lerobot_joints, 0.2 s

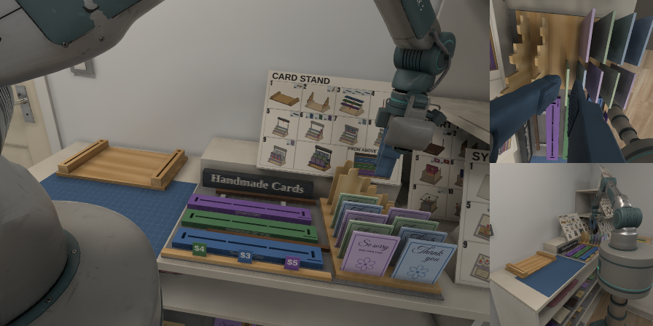R joints 72 52 71 -1 58 -129, 238 -650 208, -1 1 -100, -84 55 1, 16. Torso joints 359. Base. Camera -216 -193 478, 86 -25 -45, -24 -97 8
{"j1.pos": 72.1, "j2.pos": 51.7, "j3.pos": 70.7, "j4.pos": -0.5, "j5.pos": 58.0, "j6.pos": -128.7, "grip.pos": 18, "t1.pos": 358.8, "forward.pos": 0.0, "left.pos": 0.0, "turn_left.pos": 0.0}

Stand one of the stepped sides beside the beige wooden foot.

{"j1.pos": 70.2, "j2.pos": 58.6, "j3.pos": 59.8, "j4.pos": -0.2, "j5.pos": 61.6, "j6.pos": -133.9, "grip.pos": 18, "t1.pos": 358.8, "forward.pos": 0.0, "left.pos": -0.1, "turn_left.pos": 0.0}
